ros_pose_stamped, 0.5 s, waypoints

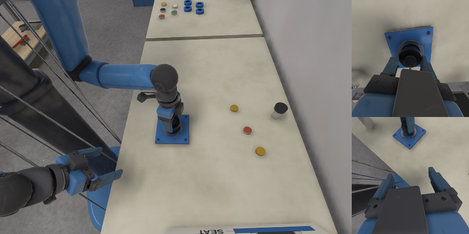R 237 24 127, 4 70 -71, 100 -5 0, 94. L 262 279 58, 0 0 -100, 34 -94 0, 58. Base. Camera 540 35 634, -40 39 -83, 76 64 -7
right_pose: {position: {x: 0.2365, y: 0.0240, z: 0.1275}, orientation: {x: -0.670, y: -0.637, z: -0.278, w: 0.262}}
right_gripper: {position: 0.0940}
left_pose: {position: {x: 0.2620, y: 0.2789, z: 0.0582}, orientation: {x: -0.985, y: -0.175, z: 0.000, w: 0.000}}
left_gripper: {position: 0.0575}
base: {forward: 0.0000, left: 0.0000, turn_left: 0.000}

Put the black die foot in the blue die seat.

right_pose: {position: {x: 0.2368, y: 0.0240, z: 0.1274}, orientation: {x: -0.670, y: -0.637, z: -0.278, w: 0.262}}
left_pose: {position: {x: 0.2617, y: 0.2790, z: 0.0497}, orientation: {x: -0.985, y: -0.174, z: 0.000, w: 0.001}}
left_gripper: {position: 0.0475}
